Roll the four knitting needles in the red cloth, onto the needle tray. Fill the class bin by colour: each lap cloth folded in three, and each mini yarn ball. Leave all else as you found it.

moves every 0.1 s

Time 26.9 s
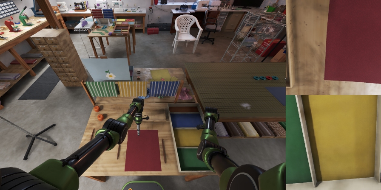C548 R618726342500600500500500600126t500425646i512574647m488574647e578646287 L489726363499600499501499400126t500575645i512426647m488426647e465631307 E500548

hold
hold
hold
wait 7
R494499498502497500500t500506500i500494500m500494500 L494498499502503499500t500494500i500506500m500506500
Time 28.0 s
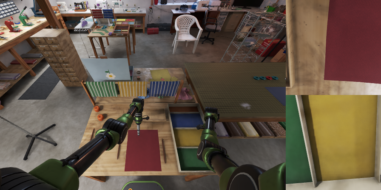C548 R618726342500600500500500600126t500425646i512574647m488574647e578646287 L489726363499600499501499400126t500575645i512426647m488426647e465631307 E500548

R489498496504493501500t500512500i500488500m500488500 L488497498504507499500t500488500i500512500m500512500
R480497493506488502500t500511500i500489500m500489500 L479496498506512498500t500488500i500512500m500512500
R474494490508484502500t500511499i500490499m500490499 L474494498508516498500t500489500i500511500m500511500
R470494488510482502500t500511500i500489500m500489500 L470494498510518497500t500489500i500511500m500511500
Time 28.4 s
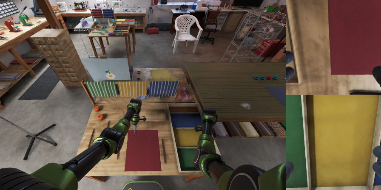C548 R611725340497600507486493599103t500439646i512559647m488559647e573651280 L483725363502600507486507401103t500561646i512441647m488441647e460639299 E500548

R468494488510481503500t500511500i500489500m500489500 L469494498510519497500t500489500i500511500m500511500
R468495489510481503500t500512500i500488500m500488500 L469495499511519497500t500489500i500511500m500511500
R468495489510481503500t500511498i500489498m500489498 L469495500510519497500t500489499i500511498m500511498
R469495489510481503500t500511494i500489494m500489494 L469496500510519498500t500489494i500511493m500511493
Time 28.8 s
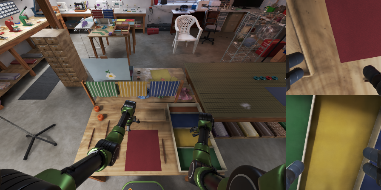C548 R601723338491598517465481592074t500454645i512545646m488545646e565657267 L473723364509598517466519408075t500547645i512455646m488455646e455648288 E500548

R469495489510481503500t500512488i500488488m500488488 L468495500510519498500t500489489i500512488m500512488
R469495489508480501500t500513486i500488486m500488486 L467495499508520499500t500487485i500513486m500513486
R467495489505480500500t500512489i500489489m500489489 L466495499505520501500t500488489i500511490m500511490
R465495489501480497500t500511495i500490495m500490495 L465496500502520503500t500489494i500511495m500511495
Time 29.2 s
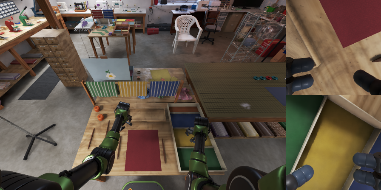C548 R590722335485596523445473579044t500469631i512530631m488530631e559660256 L462722364515596523446527420044t500531631i512470631m488470632e450652281 E500548

R464495490499479496500t500510498i500490498m500490498 L464496501499521505500t500490497i500510498m500510498
R463496490498479495500t500506500 L463496502498521506500t500494499i500506499m500506499
R463496490497479495500t500506500i500495500m500495500 L464495502497521506500t500494500i500505500m500505500
R463496489497479495500t500502500i500498500m500498500 L464495502497521506500t500495500i500505500m500505500
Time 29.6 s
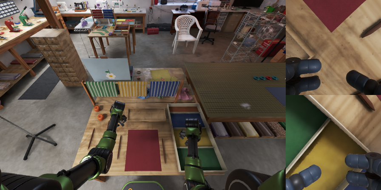C548 R578721331486598516426479564027t500478630i512522631m488522631e555661249 L450721365514598516426521436028t500523630i512478631m488478631e447653281 E500548

R464495489497479495500t500505498i500497499m500497499 L464494501497521506500t500498500i500501500m500501500
R464496489497479494500t500502500i500497500m500497500 L463495501497521506500t500493497i500505498m500505498
R463496490497479494500t500504498i500497499m500497499 L463495501497521506500t500498499i500502499m500502499
R463496489497479495500t500500501i500499501m500499501 L463496502497521506500t500495498i500504499m500504499
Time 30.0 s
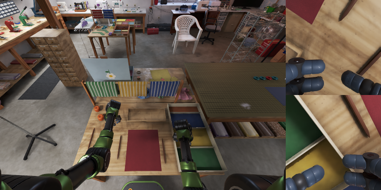C548 R566719328490599510411487544020t500481629i512519630m488519630e554661244 L438719366511599510412514456019t500518628i512482630m488482630e445652282 E500548

R462496490497479495500 L463497502497521507500t500502501i500500501m500500501
R463496490497479495500t500499501 L463497501498521507500i500499501m500499501
R462497490497479495500 L463496501498521507500
R462496490497479495500 L463495500498521506500t500501501
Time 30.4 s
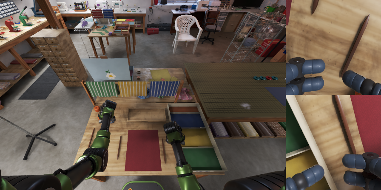C548 R553718324495600504403494522022t500480630i512519631m488519631e554661241 L425718366506600504403506478021t500519629i512482630m488482630e442652282 E500548

R464496490497479495500 L464495501497520506500
R469497491497482496500 L470497500498517505500
R476498493498486497500 L477497501498513504500
R486499495 L486498500499508503500
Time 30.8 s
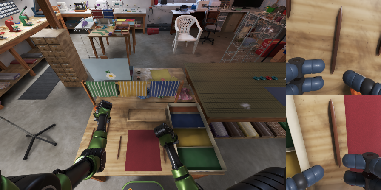C548 R544717322500600501400500502022t500480630i512519631m488519631e555661240 L415717367501600501400501497021t500520629i512482630m488482630e440653281 E500548

R494499497499496499500
hold
hold
hold
hold
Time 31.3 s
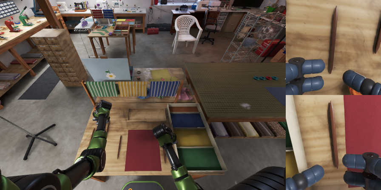C548 R543717322500600500400500500022t500480630i512519631m488519631e554661240 L414717367500600500400500499021t500520629i512482630m488482630e440653281 E500548

hold
R500499498 L501499498
hold
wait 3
R500502499 L500501499
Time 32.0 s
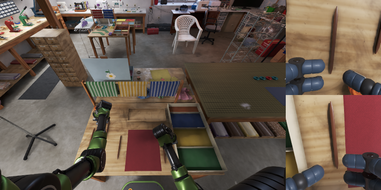C548 R543717321500600500400500500022t500480630i512519631m488519631e555661240 L414717367500600501400500499021t500520629i512482630m488482630e440653281 E500548

R500508499e500508501 L500507499e500508501
R500516499e500517501 L500516499e500517501
R501525499e500525501 L500525499e500524501
R501531500e500527501 L500531499e500526501
